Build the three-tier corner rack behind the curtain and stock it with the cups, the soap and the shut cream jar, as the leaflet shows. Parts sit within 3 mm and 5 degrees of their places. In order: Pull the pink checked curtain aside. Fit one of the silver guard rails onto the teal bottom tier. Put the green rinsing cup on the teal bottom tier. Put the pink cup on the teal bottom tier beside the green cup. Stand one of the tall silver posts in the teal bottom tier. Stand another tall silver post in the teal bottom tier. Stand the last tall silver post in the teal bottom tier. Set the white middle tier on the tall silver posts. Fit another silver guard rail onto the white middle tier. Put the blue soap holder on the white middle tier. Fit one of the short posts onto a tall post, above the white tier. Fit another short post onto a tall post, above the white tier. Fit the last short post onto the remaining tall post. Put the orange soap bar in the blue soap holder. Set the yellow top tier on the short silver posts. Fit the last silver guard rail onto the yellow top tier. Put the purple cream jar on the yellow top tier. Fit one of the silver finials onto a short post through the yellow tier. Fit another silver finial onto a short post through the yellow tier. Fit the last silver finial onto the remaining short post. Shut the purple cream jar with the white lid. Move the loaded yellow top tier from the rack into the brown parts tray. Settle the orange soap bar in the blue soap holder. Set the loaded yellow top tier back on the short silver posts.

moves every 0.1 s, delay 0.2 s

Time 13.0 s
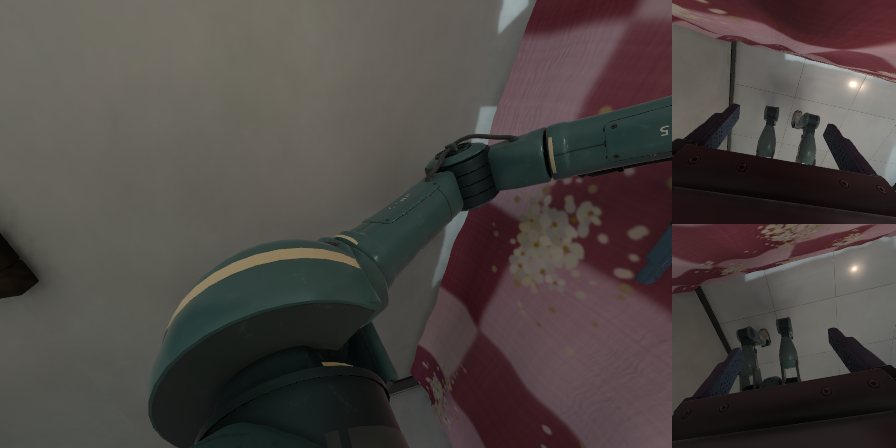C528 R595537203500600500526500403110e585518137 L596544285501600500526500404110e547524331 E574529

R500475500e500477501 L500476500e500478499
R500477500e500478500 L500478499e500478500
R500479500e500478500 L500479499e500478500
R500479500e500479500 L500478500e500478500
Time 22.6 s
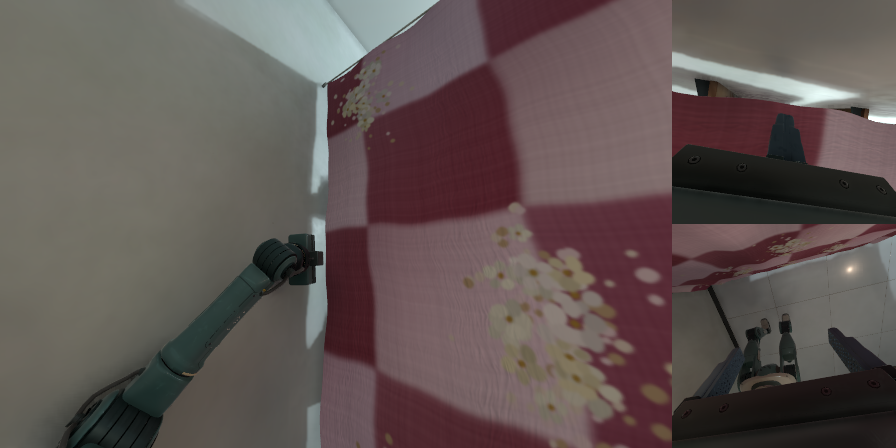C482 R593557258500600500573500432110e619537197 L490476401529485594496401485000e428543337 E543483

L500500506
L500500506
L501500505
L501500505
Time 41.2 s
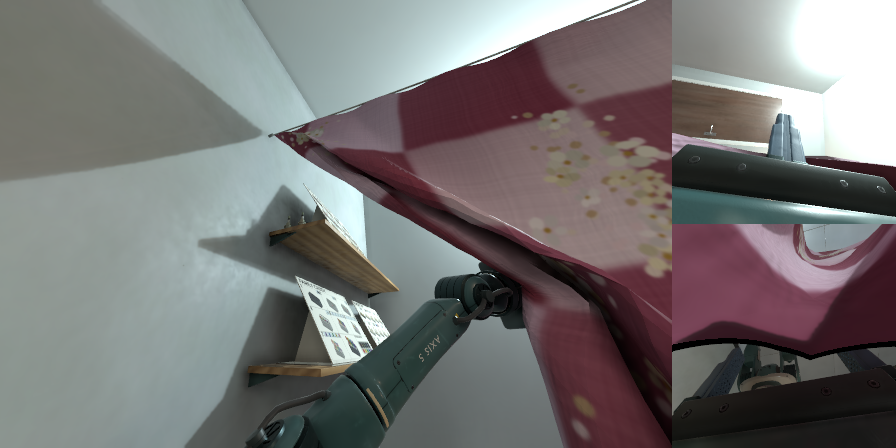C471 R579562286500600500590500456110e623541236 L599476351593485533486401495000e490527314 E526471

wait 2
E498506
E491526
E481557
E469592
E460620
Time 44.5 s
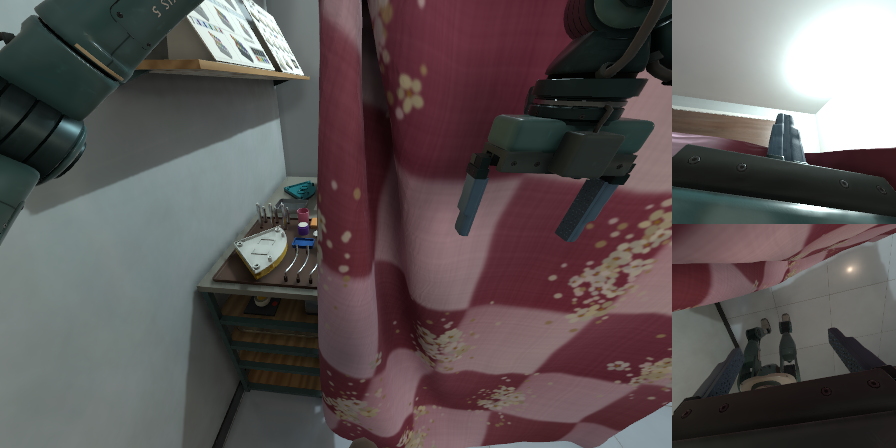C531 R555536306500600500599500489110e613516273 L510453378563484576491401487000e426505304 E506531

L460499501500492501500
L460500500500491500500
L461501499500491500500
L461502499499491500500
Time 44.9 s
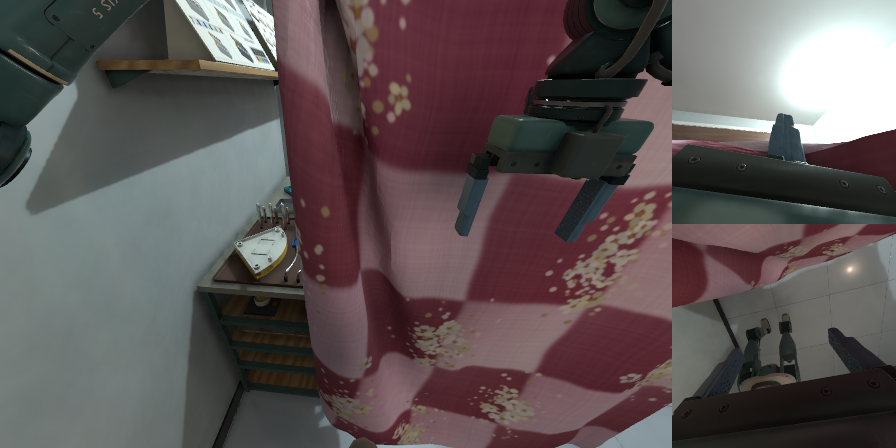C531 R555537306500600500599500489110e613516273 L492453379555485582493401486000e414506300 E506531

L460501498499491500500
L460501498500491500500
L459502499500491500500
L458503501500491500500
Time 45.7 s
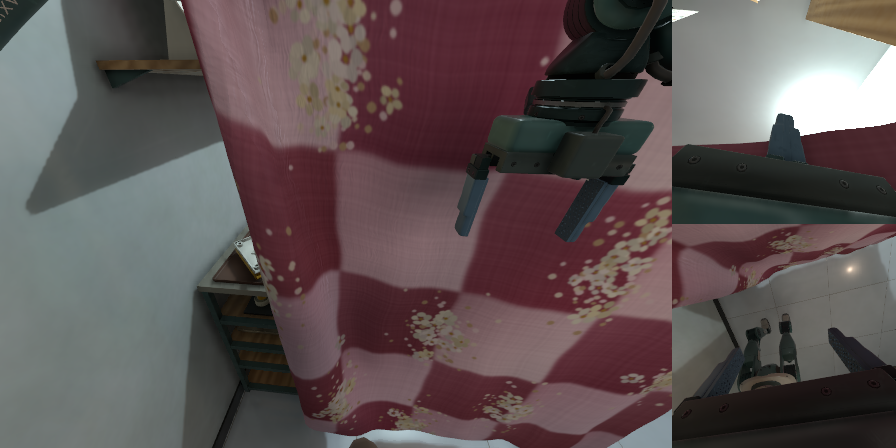C531 R555537306500600500599500489110e613516273 L457455378532485593496401485000e397512291 E506531

L460500498500491500500
L461499497500491500500
L465499493500491500500
L469500488500490500500
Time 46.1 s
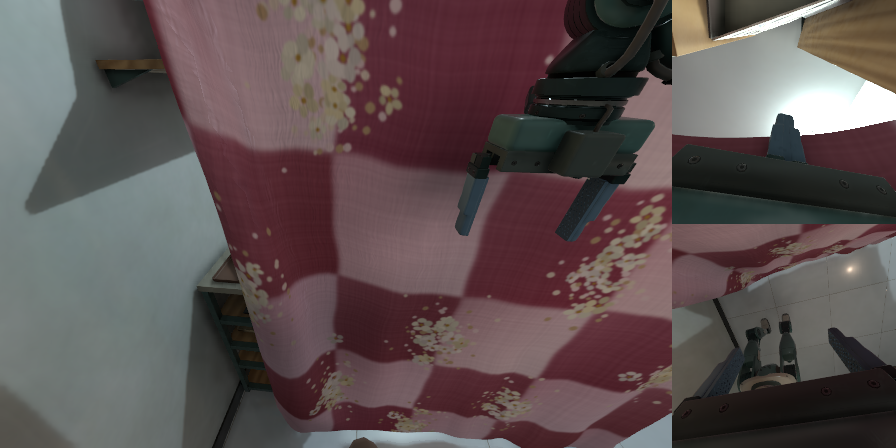C531 R555536306500600500599500489110e613515273 L440455378520484597497401485000e391513286 E506531

L475502482500490500500
L481502478500490500500
L487502473500490500500
L493503469500489500500e492498487
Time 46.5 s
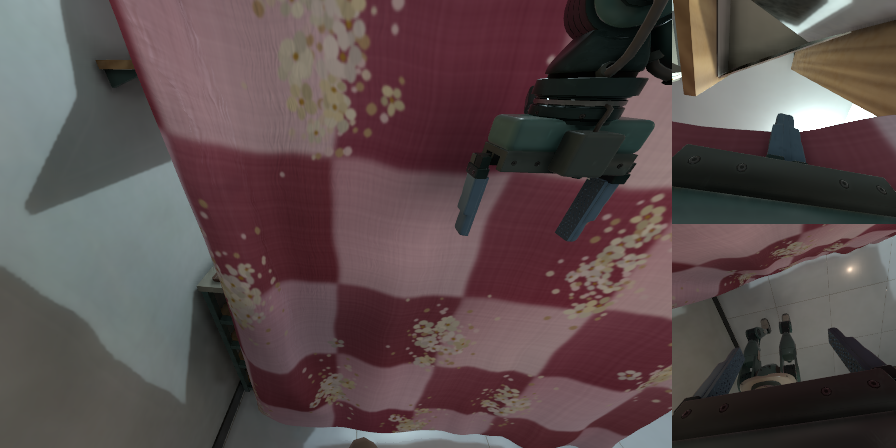C531 R555536306500600500599500489110e613515273 L428455372506484599500401484000e386515282 E506531

L498504466500489500500
L502504464500490500500
L507506465499492500500
L512507466499494500500
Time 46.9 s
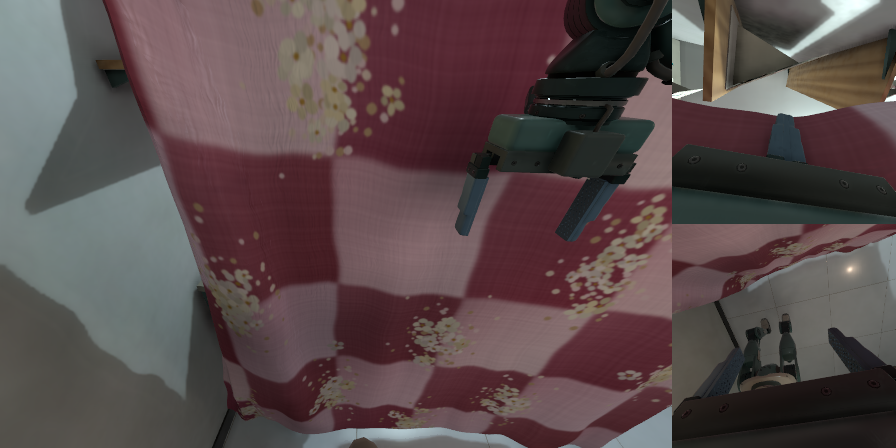C531 R555536306500600500599500489110e613515273 L425456359491484598502401484000e382515276 E506531

L517508468
L522509470500500500500
L526512472500502500500
L527514474500503500500
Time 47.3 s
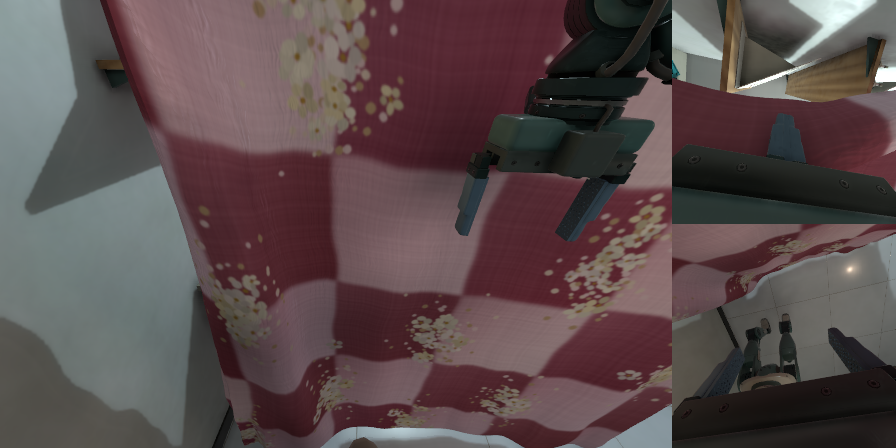C531 R555536306500600500599500489110e613515273 L431460344484484597503401485000e381514275 E506531

L523512479
L516507484499501500500
L508503492499501500500
L502501498
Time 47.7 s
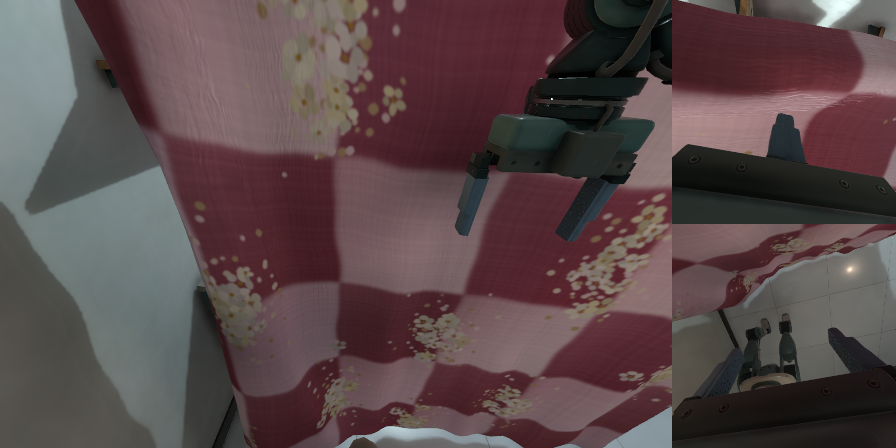C531 R555536306500600500599500489110e613515273 L441464334487484598503401484000e383512275 E506531

hold
hold
hold
hold
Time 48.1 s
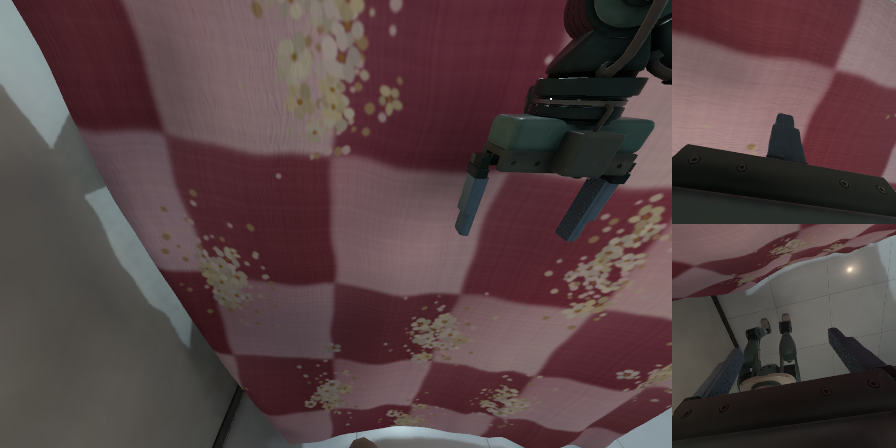C531 R555536306500600500599500489110e613515273 L442465333488485598502401485000e383511275 E506531

hold
hold
E502495
E512474
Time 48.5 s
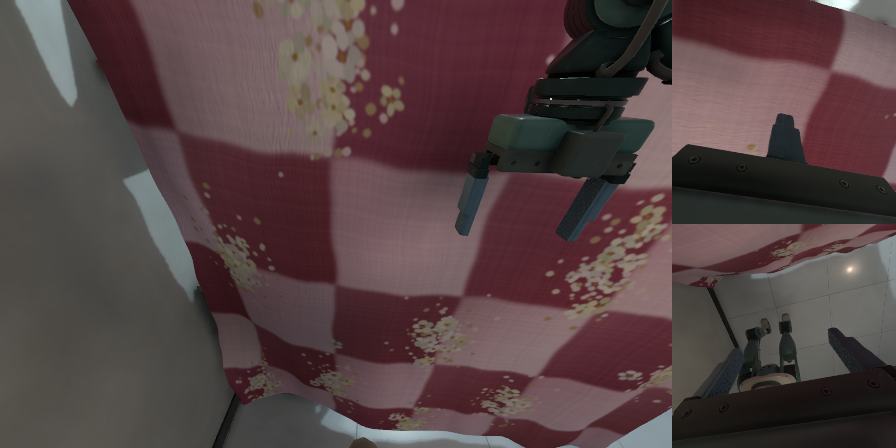C531 R555536306500600500599500489110e613515273 L442465333488485598502401485000e383511275 E506531

E525444
E537417
E541409
E534423
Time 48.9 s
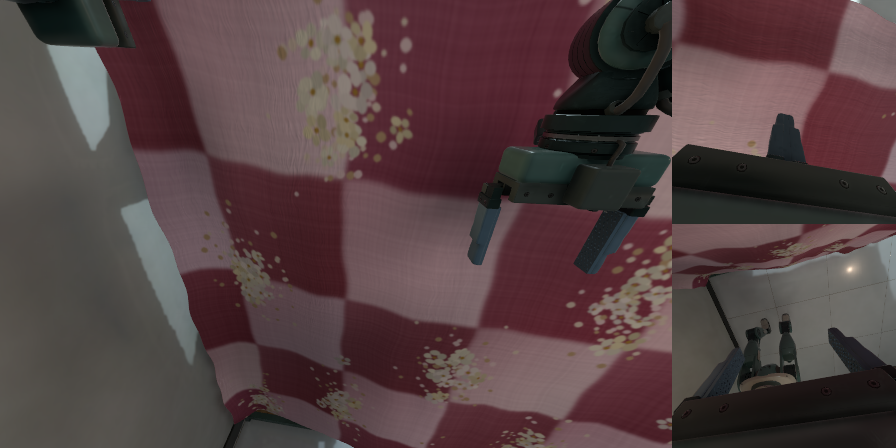C523 R560540302500600500599500484110e616519265 L448468335494485599502401485000e386514281 E509524

hold
hold
hold
hold
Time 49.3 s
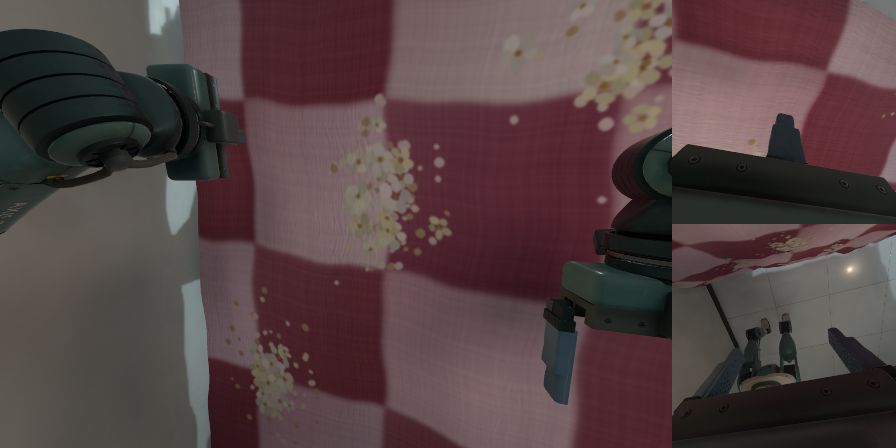C506 R570547292500600500596500471110e620526249 L463476340507485599499401485000e395522295 E517507

hold
hold
hold
hold
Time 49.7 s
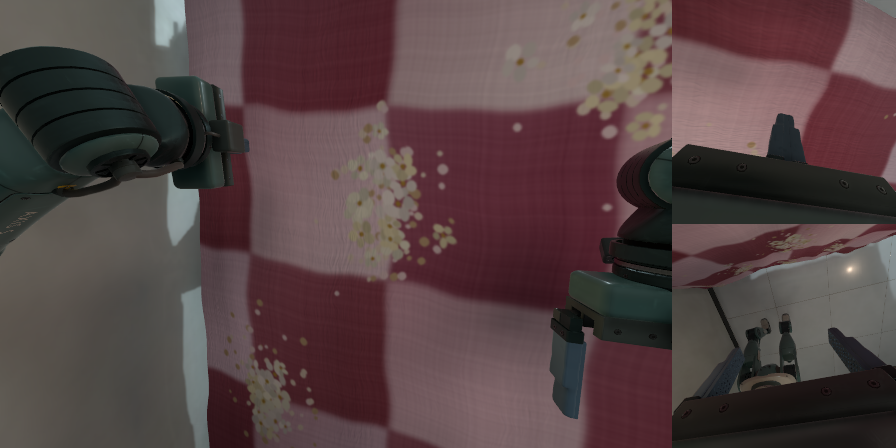C505 R570548292500600500595500470110e620527248 L464476341507485599499401485000e395522296 E517506

hold
hold
hold
hold
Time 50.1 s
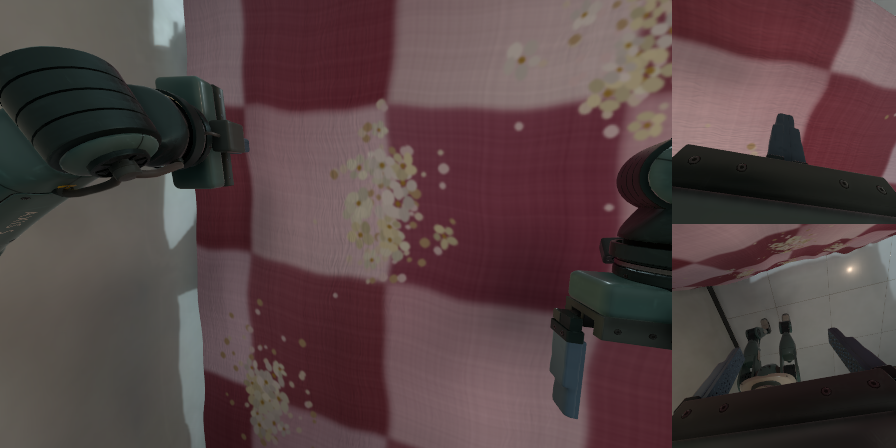C505 R570548292500600500595500470110e620527248 L464476341507485599499401485000e395522296 E517506

hold
hold
hold
hold
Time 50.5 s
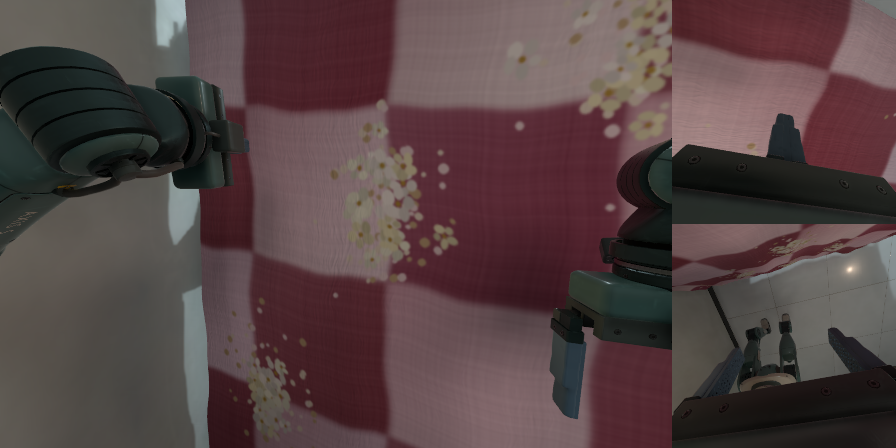C505 R570548292500600500595500470110e620527248 L464476341507485599499401485000e395522296 E517506

hold
E498501
E485503
E462508
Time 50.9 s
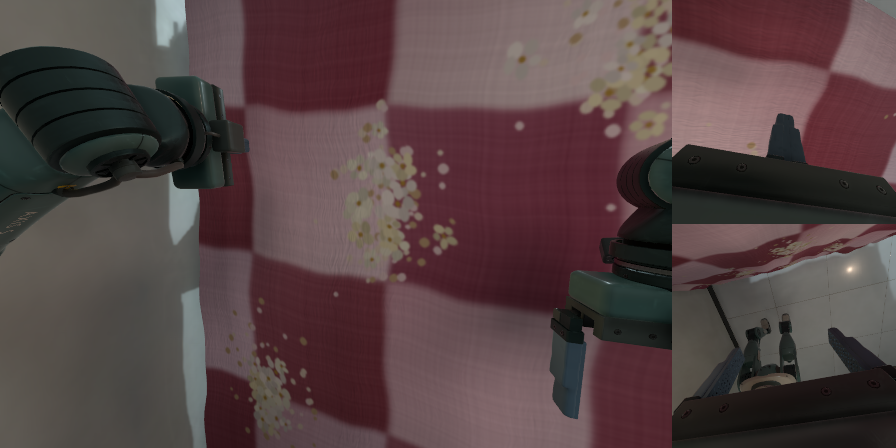C505 R570548292500600500595500470110e620527248 L464476341507485599499401485000e395522296 E517506

E432514
E402520
E375526
E354530
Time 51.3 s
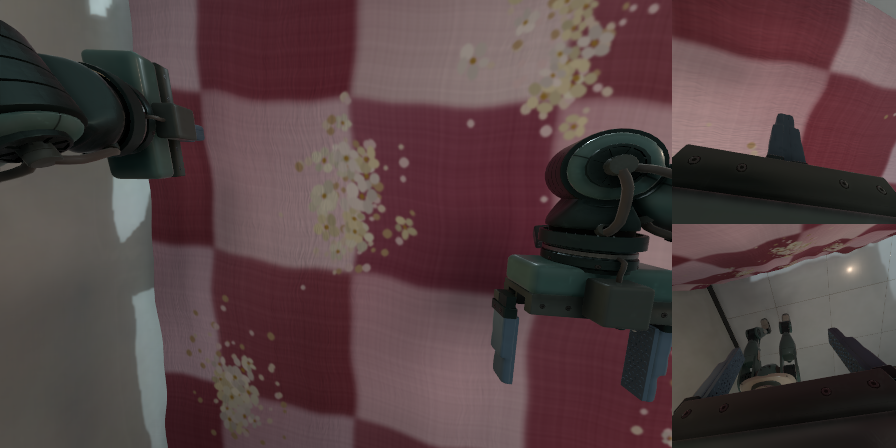C507 R557547303500600500599500487110e614526269 L444475332490485598502401485000e384522276 E507508

E340533
E334535
E335535
E344533
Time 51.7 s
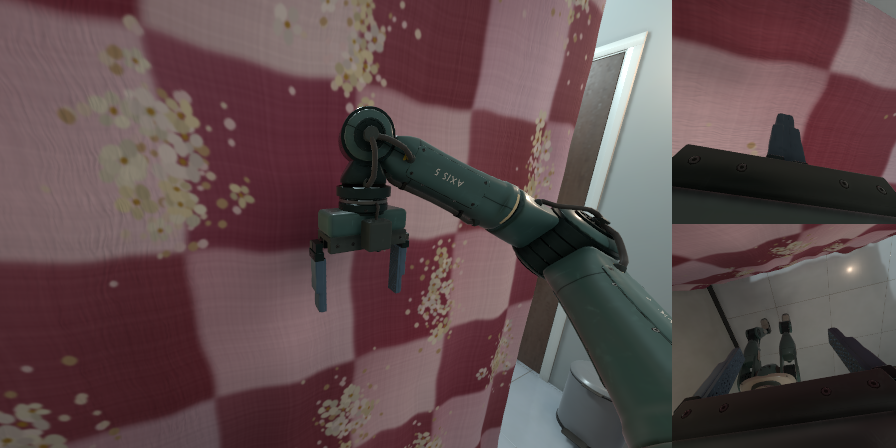C514 R501543321500600500588500547110e568523326 L392472280435485575510401489000e376518200 E472515

E361529
E385523
E414517
E447511
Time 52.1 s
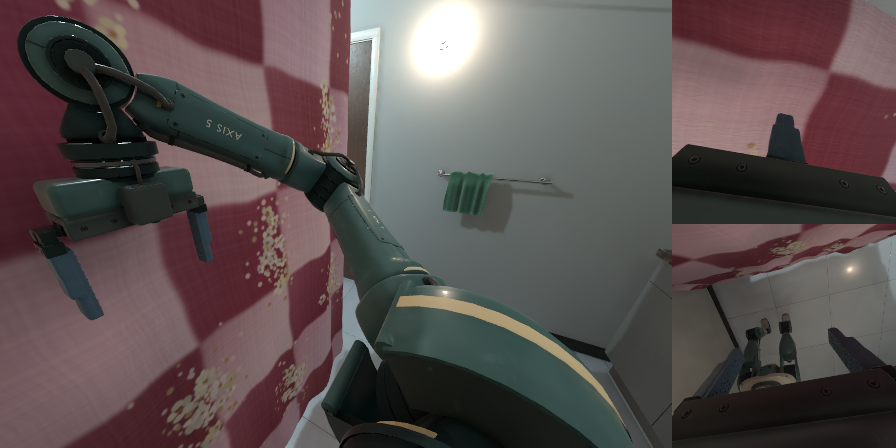C522 R442540302500600500542500591110e491519347 L380469203403485520515401497000e416515129 E434523

hold
hold
hold
hold
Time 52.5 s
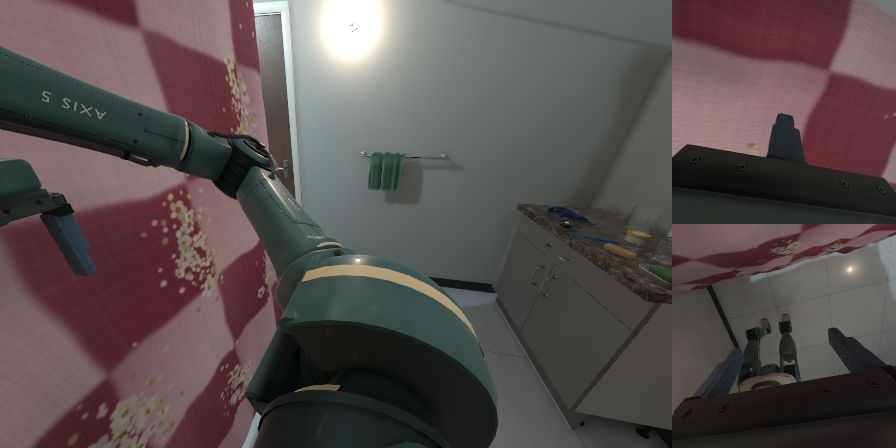C525 R425539287500600500519500598110e463518342 L389467176401485496515401501000e441514113 E421526

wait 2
R500500501500502500500 L500504502498502498500
R500499502500505500500e505494501 L501509504495504496514e506501495
R500499503500508500500e509489502 L501513507492507494508
R501498504500511500500e512487502 L502516508490509492512
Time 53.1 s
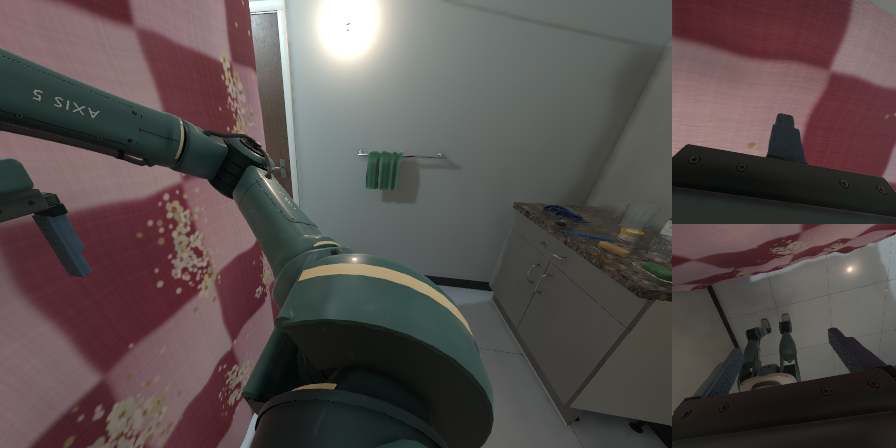C525 R425539287500600500520500598110e462518341 L389468176401486497514401502000e442514112 E420526

R501498504500512500500e512488502 L503519510489509490500
R500498504500512500500e511488501 L503520510489509490512
R499497504500512500500e511487501 L503519510490510490500
R500497504500512500500e511487500 L503520509490510490506
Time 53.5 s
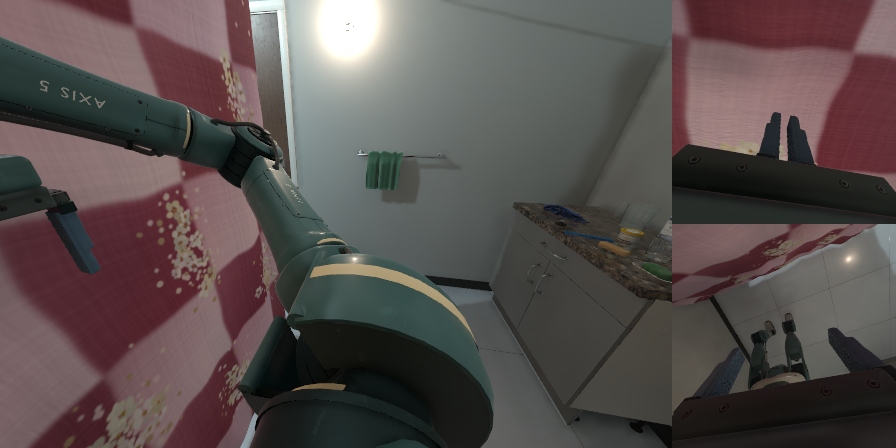C525 R425538288500600500534500594110e467513342 L390475179400497509504401515012e444515110 E420526

R500497504500511500500e511488500 L502520508489510490500
R500498504500511500500e511489500 L502520509489510490507
R500498504500512500500e508492500 L503519510489509491500
R501498503500512501500 L504519510489509491506
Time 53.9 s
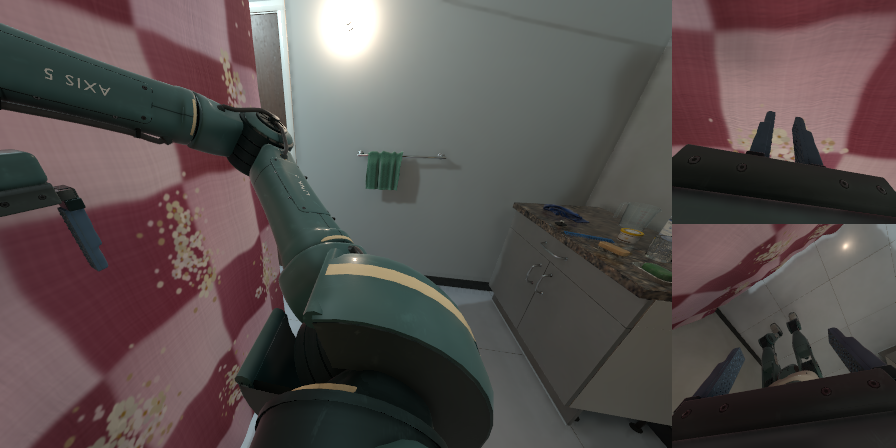C525 R425537290500600500549500587110e471508342 L391483183404514523493405530024e446517108 E420526

R501497503500512501500 L503520509489510490500
R500497503500511500500 L503520509489510490506
R500497504500511499500 L504520508489509490500
R500498504500512500500 L504520508490509490506
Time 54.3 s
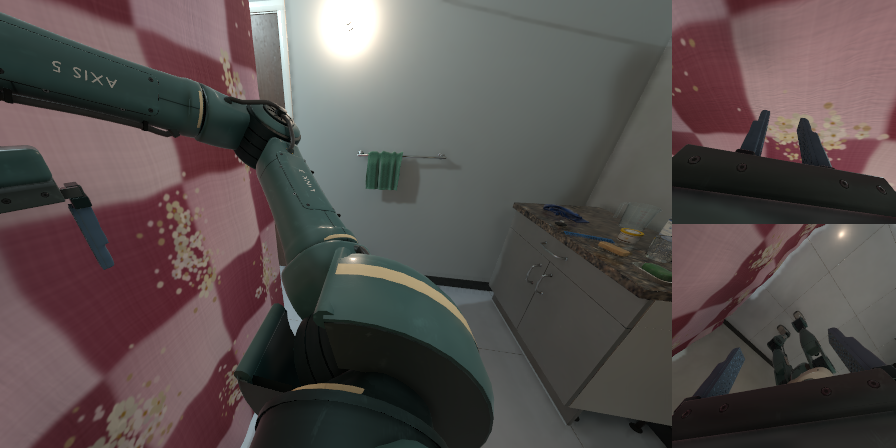C525 R425536291499600500564501577110e474506342 L392492187410531532486413547037e445518108 E420526

R501498504500512500500 L505519508490510490500
R501498504500511500500 L505518508489510490506
R501498504500511500500 L505518508489509491500
R501498504500512500500 L505518508489509491506
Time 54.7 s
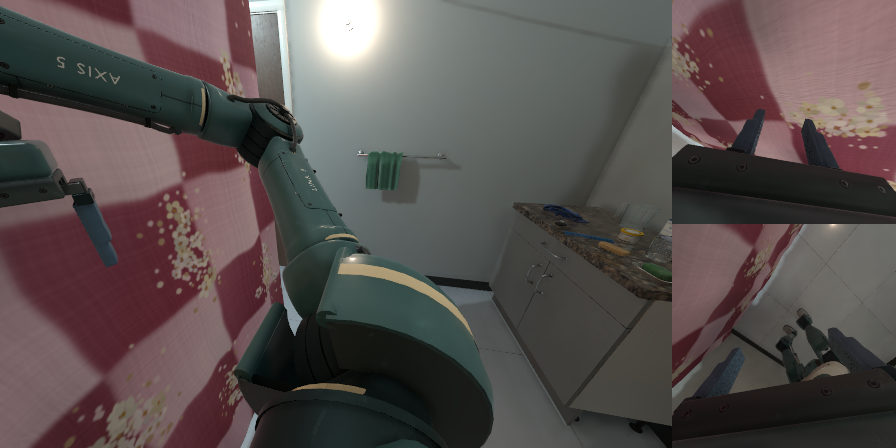C525 R425535292500600500576500565110e475505343 L394500190421549538482423562049e443517109 E420526

R501498504500512500500 L506518508489509490500
R500498503500512500500e505496499 L506519507489510490506
R500498504500512500500 L506520507489510490500
R500498503500511500500 L505520507490509490506
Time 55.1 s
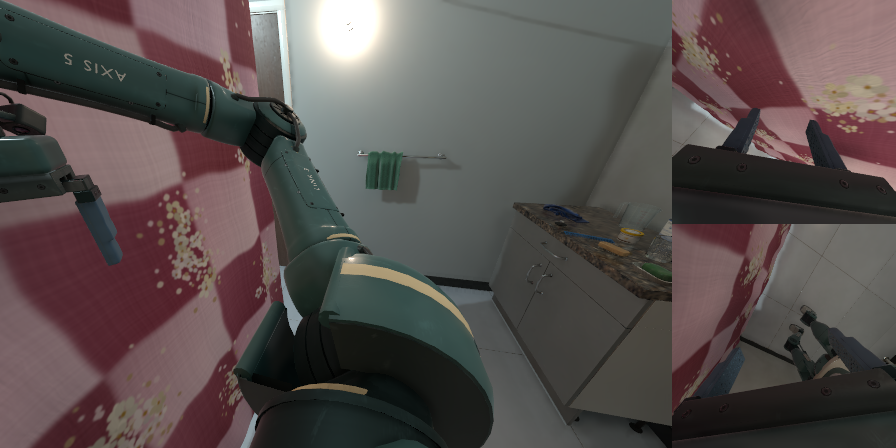C525 R426535294500600500586500551110e476505343 L397507193434565538482437576061e440516112 E420526

R500498503500511500500 L504519506490509490500
R499498504500512500500 L504518505489509491506e492495509
R500498504500512500500 L504518506489510491500e492494511
R501498504500511500500 L505518506489510491507
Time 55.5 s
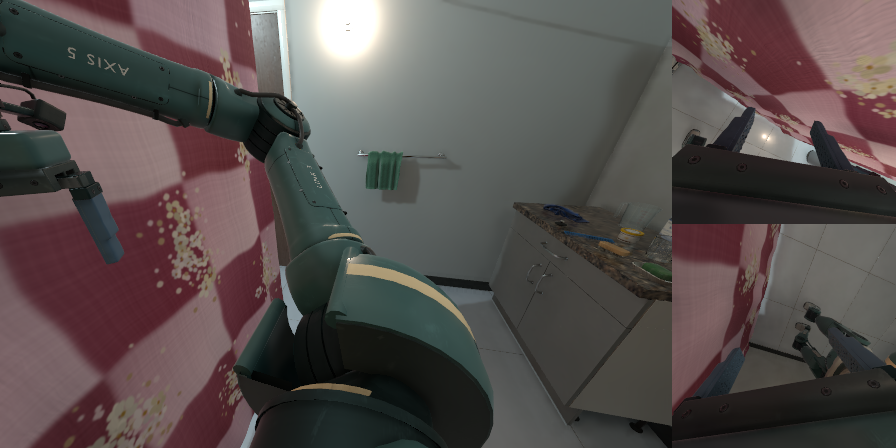C525 R426533295500600500594500535110e478504343 L399515196450579535485452587073e436515116 E420526

R501498504500511500500 L505519506489509490500
R500497504500512500500 L505519506489509490506
R500498504500512500500 L505519506489509490500
R501498504500511500500 L506518505489510491506
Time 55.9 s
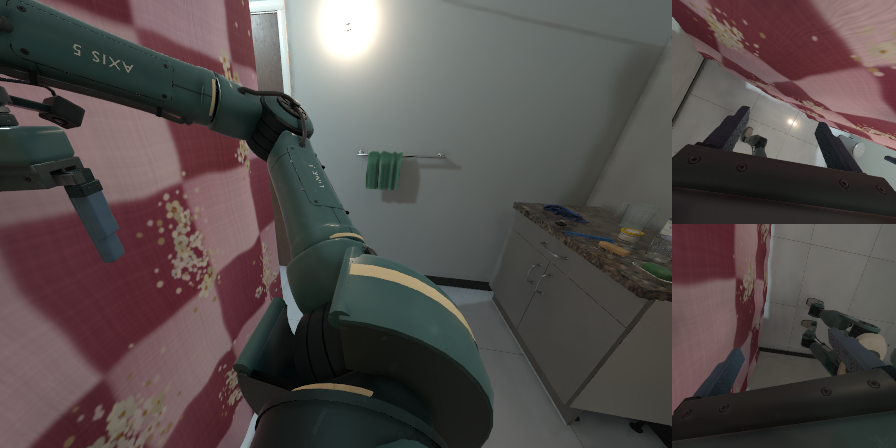C525 R426532297500600500598500519110e479503343 L401523198466590527493469595086e432513121 E420526

R501498504500511500500 L506517505489510491500
R500498504500512500500 L505517505490509490506e492494515
R500498504500512500500 L504517505490509490500e495490514
R500497503500511500500 L505515504490509491506e497489514
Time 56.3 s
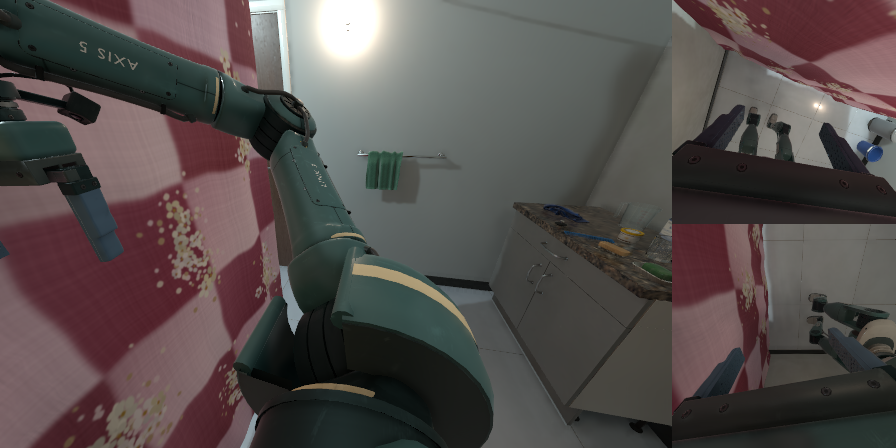C525 R426532299500600500600500502110e480503344 L403530200482597516504485599098e427512128 E420526

R501498503500509500500 L505512503491508493500e497491513
R501499502500507500500 L503508502494505495500e498493510
L501504501497503497500
L501501500499501499500
